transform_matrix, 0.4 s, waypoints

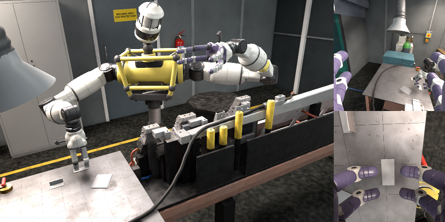R 741 -325 31, 3 0 -100, -84 -54 -2, 47, tips 29 -36 210, 29 36 210, -29 36 210, -29 -36 210. L 641 364 631, 72 -69 -7, -69 -72 4, 202, tips 29 117 235, 29 -117 234, -29 -117 234, -29 117 234. Camera 1993 411 938, -91 -14 -40, -13 99 -5
right matrix: 0.539 -0.842 0.030 0.741 -0.842 -0.540 -0.001 -0.325 0.017 -0.024 -1.000 0.031; gripper: 0.047; thumb: 0.029 -0.036 0.210; index: 0.029 0.036 0.210; middle: -0.029 0.036 0.210; ring: -0.029 -0.036 0.210
left matrix: 0.080 -0.692 0.717 0.641 -0.021 -0.720 -0.693 0.364 0.997 0.041 -0.072 0.631; gripper: 0.202; thumb: 0.029 0.117 0.235; index: 0.029 -0.117 0.234; middle: -0.029 -0.117 0.234; ring: -0.029 0.117 0.234

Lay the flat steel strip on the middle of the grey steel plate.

right matrix: 0.542 -0.840 -0.003 0.744 -0.840 -0.542 -0.009 -0.326 0.006 0.007 -1.000 -0.011; gripper: 0.048; ring: -0.029 -0.037 0.210
left matrix: 0.078 -0.694 0.715 0.641 -0.020 -0.719 -0.695 0.364 0.997 0.040 -0.070 0.631
